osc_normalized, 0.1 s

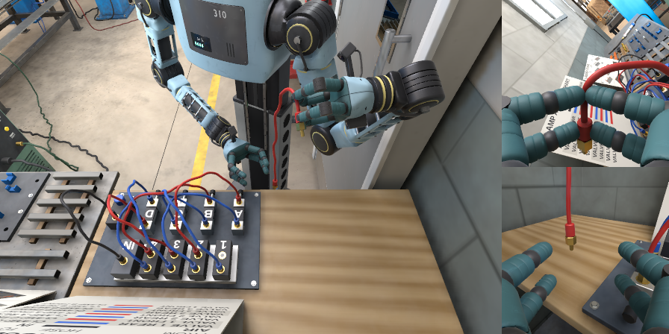R 238 180 938, 43 90 -3, 90 -43 0, 60, tips 19 -38 131, 19 38 131, -19 38 131, -19 -38 131. L 325 319 1285, 66 -75 -3, -49 -40 -77, 0, tips 19 7 108, 19 -8 107, -19 -12 108, -19 11 108. Base. Camera 670 483 1591, -52 -38 -77, -53 84 -6

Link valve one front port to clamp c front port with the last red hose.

[0.000, 0.000, 0.000, 0.000, 0.000, 0.000, -0.07, 0.000, 0.000, 0.000, 0.000, 0.000, 0.000, 0.000, 0.000, 0.000, 0.000, 0.000, 0.000, 0.000, 0.000, 0.000, 0.000, 0.000, 0.000, 1.00, 0.000, 0.000, 0.000, 0.000, 0.000, 0.000, 0.000, 0.000, 0.000, 0.000, 0.000, 0.000, 0.000, 0.000, 0.000]
